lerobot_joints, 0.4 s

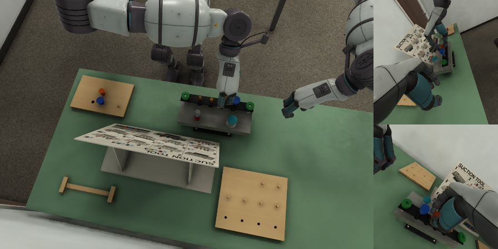R joints 142 -3 -94 100 68 -93 103, 624 297 947, 4 -5 -100, 100 0 4, 9, tips 22 41 153, 33 69 154, 9 73 154. L joints -22 94 67 95 124 -78 -58, 631 542 956, 0 0 -100, -42 91 0, 29, tips 21 -33 153, 33 -82 155, 9 -83 154. Torso joints 280. Base. Camera 1054 271 1772, -35 -10 -93, -19 98 -3
{"right_j1.pos": 142.4, "right_j2.pos": -3.1, "right_j3.pos": -94.5, "right_j4.pos": 100.4, "right_j5.pos": 67.6, "right_j6.pos": -93.2, "right_j7.pos": 102.6, "right_grip.pos": 8, "right_thumb_x.pos": 21.5, "right_thumb_y.pos": 41.4, "right_thumb_z.pos": 152.7, "right_index_x.pos": 33.2, "right_index_y.pos": 68.8, "right_index_z.pos": 153.7, "right_middle_x.pos": 8.8, "right_middle_y.pos": 73.1, "right_middle_z.pos": 154.1, "left_j1.pos": -22.0, "left_j2.pos": 94.3, "left_j3.pos": 66.9, "left_j4.pos": 94.7, "left_j5.pos": 123.8, "left_j6.pos": -77.9, "left_j7.pos": -57.7, "left_grip.pos": 24, "left_thumb_x.pos": 21.4, "left_thumb_y.pos": -33.4, "left_thumb_z.pos": 152.9, "left_index_x.pos": 33.4, "left_index_y.pos": -82.5, "left_index_z.pos": 154.9, "left_middle_x.pos": 8.8, "left_middle_y.pos": -83.0, "left_middle_z.pos": 154.2, "t1.pos": 280.3, "forward.pos": 0.0, "left.pos": 0.0, "turn_left.pos": 0.0}

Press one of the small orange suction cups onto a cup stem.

{"right_j1.pos": 142.3, "right_j2.pos": -3.1, "right_j3.pos": -94.6, "right_j4.pos": 100.4, "right_j5.pos": 67.4, "right_j6.pos": -93.1, "right_j7.pos": 102.7, "right_grip.pos": 0, "right_thumb_x.pos": 21.6, "right_thumb_y.pos": 59.6, "right_thumb_z.pos": 146.7, "right_index_x.pos": 31.8, "right_index_y.pos": 63.3, "right_index_z.pos": 151.6, "right_middle_x.pos": 8.1, "right_middle_y.pos": 60.1, "right_middle_z.pos": 148.0, "left_j1.pos": -22.0, "left_j2.pos": 94.3, "left_j3.pos": 66.8, "left_j4.pos": 94.6, "left_j5.pos": 123.8, "left_j6.pos": -77.9, "left_j7.pos": -57.7, "left_grip.pos": 24, "left_thumb_x.pos": 21.6, "left_thumb_y.pos": -33.4, "left_thumb_z.pos": 152.9, "left_index_x.pos": 33.3, "left_index_y.pos": -82.4, "left_index_z.pos": 154.9, "left_middle_x.pos": 8.8, "left_middle_y.pos": -83.0, "left_middle_z.pos": 154.2, "t1.pos": 280.3, "forward.pos": 0.0, "left.pos": 0.1, "turn_left.pos": 0.0}
